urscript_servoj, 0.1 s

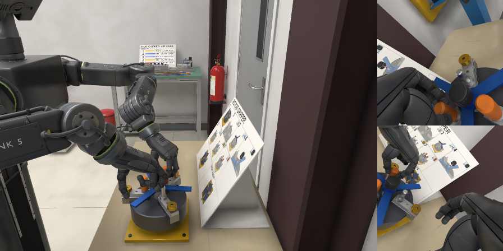R joints 115 87 -112 127 82 -56 18, 441 -302 211, 0 0 -100, 91 42 0, 51, tips 13 7 104, 20 71 105, 5 71 105, -8 34 55, -18 33 50. L joints 87 7 -97 99 51 -68 70, 475 -132 138, 1 0 -100, -86 51 -1, 11, tips 11 -24 104, 18 -47 105, 4 -50 105, -9 -36 47, -18 -35 42. Torso joints 730. Base. Camera 535 -759 542, 1 93 -38, 100 -2 -1
servoj([2.0071, 1.5127, -1.9588, 2.2090, 1.4262, -0.9738, 0.3164]) # right
rq_move(94) # right
set_thumb([0.013, 0.007, 0.104]) # right
set_index([0.020, 0.071, 0.105]) # right
set_middle([0.005, 0.071, 0.105]) # right
set_ring([-0.008, 0.034, 0.055]) # right
set_little([-0.018, 0.033, 0.050]) # right
servoj([1.5118, 0.1253, -1.6848, 1.7197, 0.8825, -1.1843, 1.2256]) # left
rq_move(219) # left
set_thumb([0.011, -0.024, 0.104]) # left
set_index([0.018, -0.047, 0.105]) # left
set_middle([0.004, -0.050, 0.105]) # left
set_ring([-0.009, -0.036, 0.047]) # left
set_little([-0.018, -0.035, 0.042]) # left
set_torso([0.730])
set_base([0.000, 0.000, 0.0000])

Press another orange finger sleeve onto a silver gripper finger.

servoj([2.0077, 1.5070, -1.9579, 2.2029, 1.4304, -0.9747, 0.3150]) # right
rq_move(93) # right
set_thumb([0.012, 0.007, 0.104]) # right
set_index([0.020, 0.070, 0.105]) # right
set_middle([0.005, 0.071, 0.104]) # right
servoj([1.4978, 0.1245, -1.6965, 1.7085, 0.8759, -1.1741, 1.2237]) # left
rq_move(253) # left
set_thumb([0.015, -0.053, 0.092]) # left
set_index([0.017, -0.033, 0.099]) # left
set_middle([0.004, -0.035, 0.098]) # left
set_torso([0.729])
set_base([0.000, 0.000, 0.0005])
